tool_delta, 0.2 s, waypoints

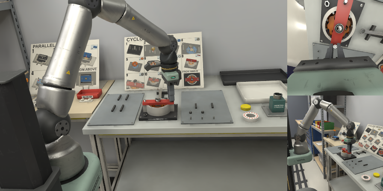R 73 448 1024, 0 100 0, -16 0 99, 12. Base. Camera 518, -4 39 92, 100 10 0

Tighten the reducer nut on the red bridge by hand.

R500500500500500554488 B500500500
